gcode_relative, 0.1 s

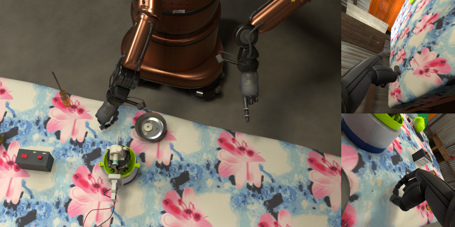R 648 -77 17, -1 1 -100, 82 -57 -1, 0, tips 15 31 90, 16 45 91, 6 37 57, -8 35 50. L 528 361 158, 15 24 -96, -95 -24 -21, 5, tips 19 -60 89, 22 -120 82, 4 -34 54, -8 -32 49. Camera 1172 264 1273, -44 -11 -89, -25 97 1

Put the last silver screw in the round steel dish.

T1 G91 G1 X-0.4 Y5.0 Z4.8 A0.4 B-0.9 C0.0 S0.0
T2 G91 G1 X0.0 Y0.0 Z0.0 A0.0 B0.0 C0.0 S4.4
